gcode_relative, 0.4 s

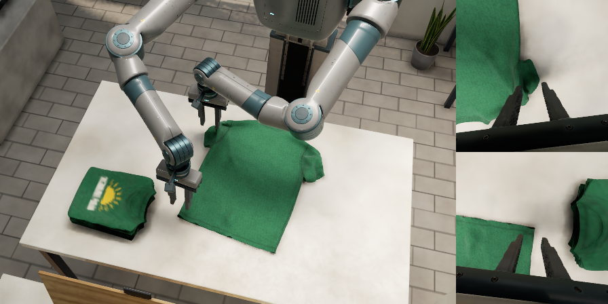R 695 -150 64, 11 0 -99, 0 -100 0, 40. L 376 -185 70, 0 0 -100, 10 -100 0, 43. Base. Camera 1282 241 1405, -51 -20 -84, -37 93 0

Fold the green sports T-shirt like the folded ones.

T1 G91 G1 X2.5 Y1.4 Z-31.9 A0.2 B0.6 C0.0 S40.4
T2 G91 G1 X-0.4 Y-3.7 Z-36.4
